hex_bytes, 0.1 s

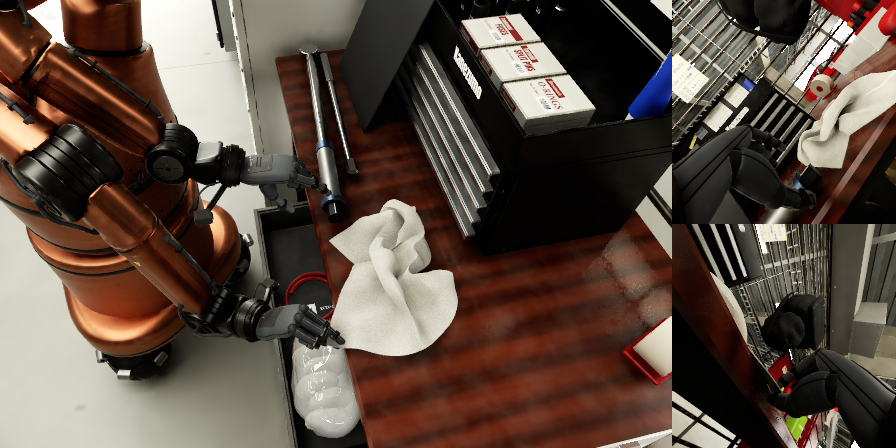R 6 695 305, 87 34 -36, 31 -94 -13, 0, tips 13 31 104, 14 46 106, 5 37 62, -8 34 56. L -40 625 517, 58 81 2, -82 58 0, 41, tips 13 -2 105, 13 -76 106, 5 -37 63, -8 -33 56. Camera 1417, 1 80 60, 100 -1 0

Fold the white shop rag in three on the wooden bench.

7FD7FA804800800800FFF80280E8008057E98038008008008008008008008008008008008007BC800800800800800800800800800800800800
